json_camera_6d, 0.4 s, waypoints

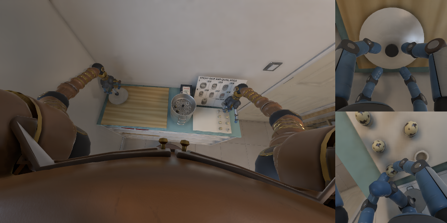R 583 -7 1100, 1 61 79, -21 -78 60, 96, tips 0 -141 158, 19 0 179, 0 -26 113, -18 -1 179. L -520 -209 1098, 0 40 92, 64 71 -31, 64, tips 0 42 179, 41 0 179, 0 -41 179, -41 0 179. Base. Camera 1049, 0 -39 -92
{"right": {"position": [0.583, -0.007, 1.100], "rotation": [-0.978, 0.169, -0.123, -0.209, -0.776, 0.596], "gripper": 0.096, "thumb": [0.000, -0.141, 0.158], "index": [0.019, 0.000, 0.179], "middle": [0.000, -0.026, 0.113], "ring": [-0.018, -0.001, 0.179]}, "left": {"position": [-0.520, -0.209, 1.098], "rotation": [0.771, -0.586, 0.250, 0.637, 0.707, -0.307], "gripper": 0.064, "thumb": [0.000, 0.042, 0.179], "index": [0.041, 0.000, 0.179], "middle": [0.000, -0.041, 0.179], "ring": [-0.041, 0.000, 0.179]}, "base": [0.000, 0.000, 0.000]}

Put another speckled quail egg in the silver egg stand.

{"right": {"position": [0.583, -0.009, 1.096], "rotation": [-0.978, 0.169, -0.123, -0.209, -0.775, 0.596], "gripper": 0.095, "thumb": [0.000, -0.141, 0.158], "index": [0.007, 0.000, 0.173], "middle": [0.000, -0.026, 0.113], "ring": [-0.005, -0.001, 0.172]}, "left": {"position": [-0.520, -0.209, 1.098], "rotation": [0.771, -0.586, 0.250, 0.637, 0.707, -0.307], "gripper": 0.064, "thumb": [0.000, 0.042, 0.179], "index": [0.042, 0.000, 0.179], "middle": [0.000, -0.041, 0.179], "ring": [-0.042, 0.000, 0.179]}, "base": [0.000, 0.000, 0.000]}
